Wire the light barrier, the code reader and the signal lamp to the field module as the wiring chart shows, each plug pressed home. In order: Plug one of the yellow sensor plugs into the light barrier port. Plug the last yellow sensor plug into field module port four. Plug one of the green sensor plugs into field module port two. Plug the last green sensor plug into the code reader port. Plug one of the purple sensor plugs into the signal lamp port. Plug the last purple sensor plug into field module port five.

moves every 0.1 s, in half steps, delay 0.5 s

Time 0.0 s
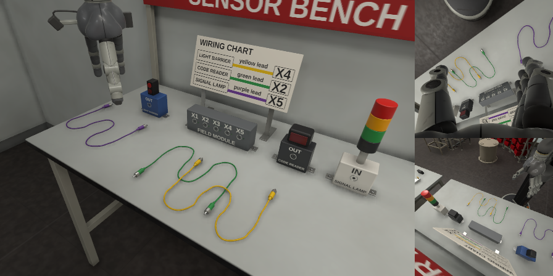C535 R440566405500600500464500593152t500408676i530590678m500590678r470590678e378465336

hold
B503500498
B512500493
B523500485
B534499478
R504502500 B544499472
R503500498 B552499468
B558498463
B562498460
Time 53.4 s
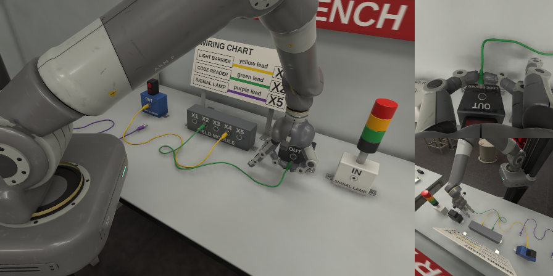C535 R561633404504600497417505555006t500479658i530602674m500509659r470595676e509503346

R506498510
R506498510
R507498512
R508500514
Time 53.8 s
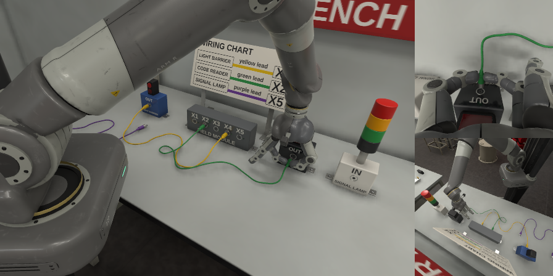C535 R562633408504600497417505555006t500479658i530602674m500509659r470595676e509505349

R510500517
R511498519
R511498519
hold
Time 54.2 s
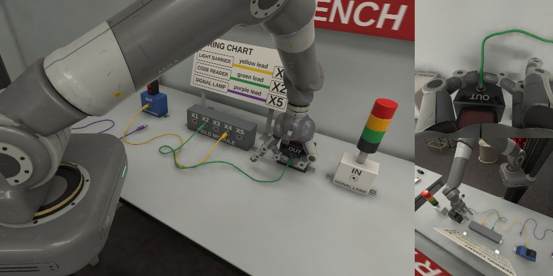C535 R564633410504600497417505555006t500479658i530602674m500509659r470595676e510506350

R503498505502498499500
R497498499
R496498497
hold
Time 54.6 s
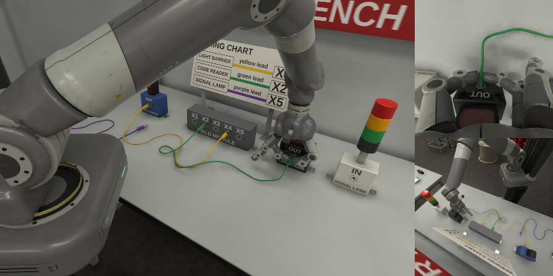C535 R565633411504600497417505556006t500479658i530602674m500509659r470595676e510508352

hold
hold
hold
Rt500508496i500503498m500488494
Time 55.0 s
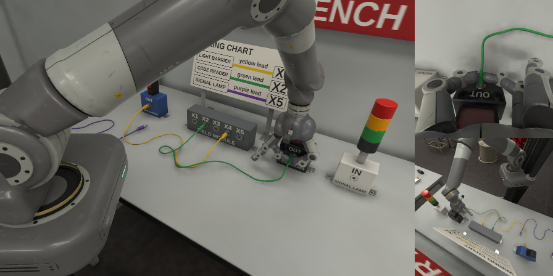C535 R565633411505600497417505555006t500479658i530602674m500508659r470595676e510506351

Rt500499500i500501500m500499500
Rt500498500m500501500
Rt500498499m500502499
Rt500497499m500503499
Rt500494499i500507496m500512500r500508496
Rt500492500i500513491m500514500r500516491
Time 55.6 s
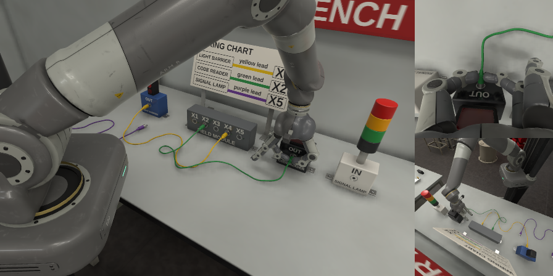C535 R564633411504600497417505555008t500478659i530601675m500509660r470595676e510507351

Rt500496500i500511492m500511501r500517491
Rt500502500i500510493m500505501r500516490
Rt500504500i500512491r500514490
Rt500504500i500510491r500511491
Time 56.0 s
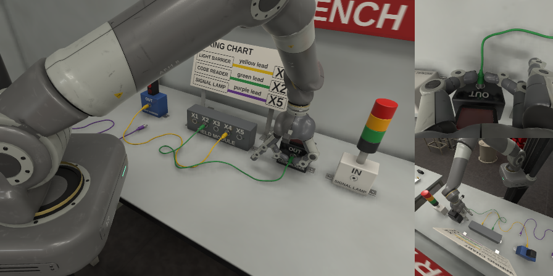C535 R564633411504600497417505555015t500474658i530603673m500513659r470596675e510506351

Ri500507494r500508493
R499492498i500505496r500505496
R498480497
R486468496
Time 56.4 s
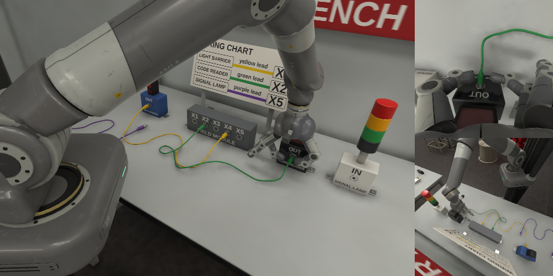C535 R564633411505600497417505555029t500471658i530615665m500523660r470614666e510506351

R468462495
R442464503
R419470518e467456498
R401476533
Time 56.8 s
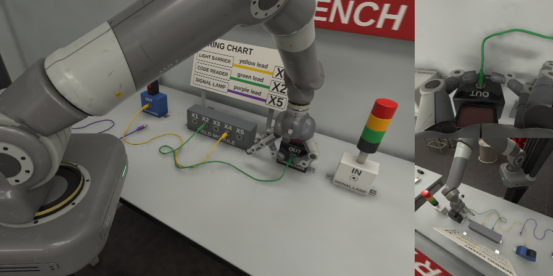C535 R564631411505600497417505555026t500474658i530623659m500524660r470625657e509505350

R393480542
R389486547501502502500
R388490550501504502500
R389492551503504501500
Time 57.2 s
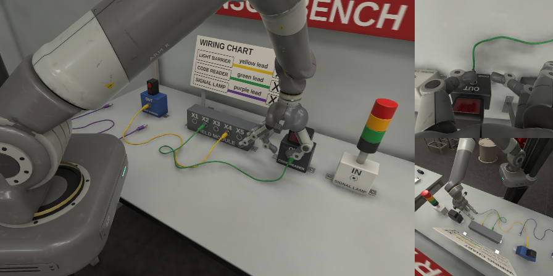C535 R552623412505600498417505555026t500474658i530623659m500524660r470625657e503496348

R390494553503504501500
R390494553504504503500
R391496555502504503500
R391500555501504502500
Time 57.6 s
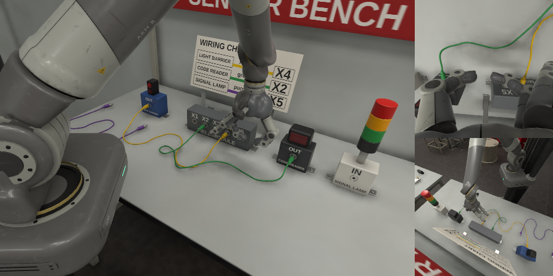C535 R528620422505600498418505557026t500474658i530623659m500524660r470625657e493488354

R389502556503504501500
R390500557503504501500
R392502556503504501500
R393504558503502501500
